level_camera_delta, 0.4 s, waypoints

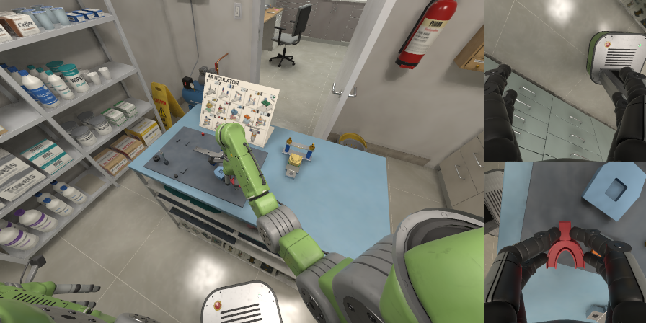R -37 631 421, 0 100 0, 4 0 100, 9, tips 19 -12 146, 18 13 146, -18 32 146, -18 -32 146. L -484 612 11, 0 100 0, 98 0 17, 126, tips 18 74 147, 18 -74 147, -18 -74 147, -18 74 147. Base. Head -10 50. Camera 698, 0 77 64, 100 0 0

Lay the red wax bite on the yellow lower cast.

R535482514500483500491t500509496i500486494m500488498r500513497 L500500500 B500500500
